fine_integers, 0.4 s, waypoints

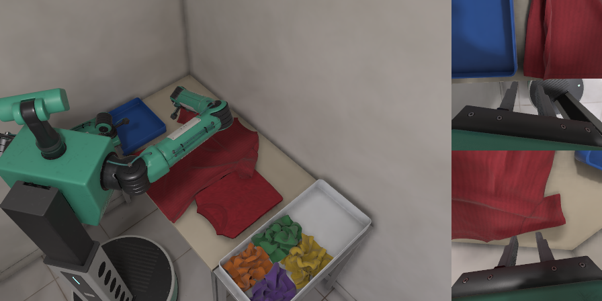R 730 -248 138, 44 -9 -89, 21 98 0, 34. L 435 40 105, 8 -8 -99, -76 -65 -1, 34. Base. Camera -559 -712 1543, 60 13 -79, 21 -98 0
73005,-24780,13839,2778,26661,-604,3378,43485,4004,10533,28087,-13052,1704,3422,0,0,0

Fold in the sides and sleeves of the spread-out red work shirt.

77644,-20643,11374,2361,26309,-586,3378,43597,3713,9178,24618,-19134,1014,3422,0,3,0
